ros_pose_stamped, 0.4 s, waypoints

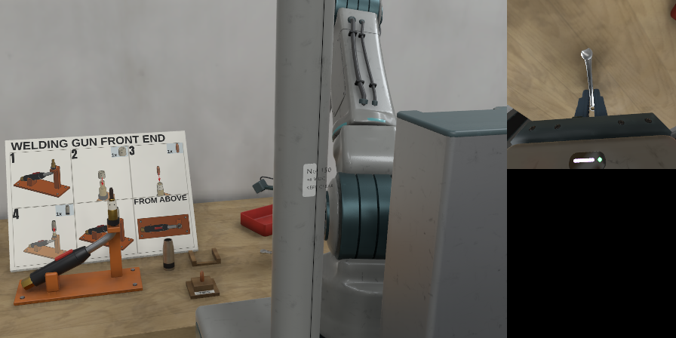R 527 -61 837, 0 0 -100, 80 -59 0, 8. Base. Camera -572 330 1373, 93 -25 -28, -26 -97 1
pose: {position: {x: 0.5268, y: -0.0613, z: 0.8373}, orientation: {x: -0.893, y: -0.451, z: -0.002, w: 0.000}}
gripper: {position: 0.0080}
base: {forward: 0.0000, left: 0.0000, turn_left: 0.000}

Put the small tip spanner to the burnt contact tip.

pose: {position: {x: 0.5366, y: 0.0174, z: 0.8915}, orientation: {x: -0.931, y: -0.365, z: 0.001, w: 0.002}}
gripper: {position: 0.0000}
base: {forward: -0.0001, left: 0.0000, turn_left: 0.001}
